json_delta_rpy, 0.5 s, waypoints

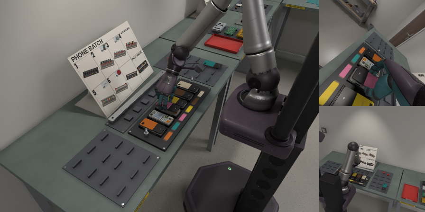R 391 121 37, 3 1 -100, -1 100 1, 40, tips 15 19 124, 24 74 125, 7 75 125, -10 42 56, -22 42 51. Camera 5 819 737, 39 -64 -67, -85 -52 0

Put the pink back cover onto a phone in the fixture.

{"arm": {"position": {"x": 0.8, "y": -0.1, "z": -10.9}, "rotation": {"roll": 0.0, "pitch": -0.1, "yaw": 0.0}, "grip": 0.27, "thumb": {"thumb_x": 1.4, "thumb_y": 12.3, "thumb_z": -1.8}, "index": {"index_x": -0.6, "index_y": -6.0, "index_z": -1.0}, "middle": {"middle_x": -0.3, "middle_y": -6.5, "middle_z": -2.2}, "ring": {"ring_x": -0.1, "ring_y": 0.2, "ring_z": -0.1}, "little": {"little_x": 0.7, "little_y": -0.8, "little_z": 0.5}}}
